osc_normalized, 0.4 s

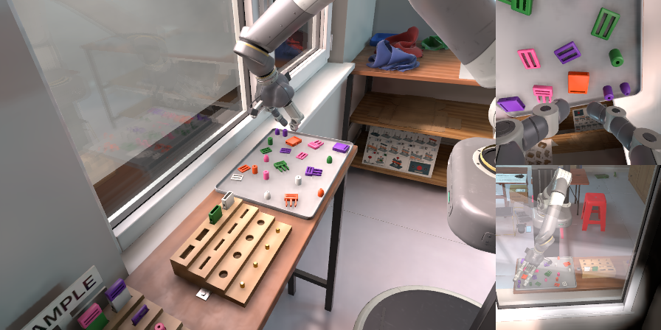R 592 -159 86, -17 -37 -91, 91 -42 0, 19, tips 0 -22 176, 30 124 157, 0 20 178, -30 125 157. Camera 271 692 552, 40 -72 -56, -90 -44 -8

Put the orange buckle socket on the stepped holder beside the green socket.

[0.007, -0.025, -0.130, -0.011, 0.013, 0.008, 0.75, 0.000, 0.000, 0.000, 0.000, 0.000, 0.000, 0.000, 0.000, 0.000, 0.000, 0.000, 0.000]
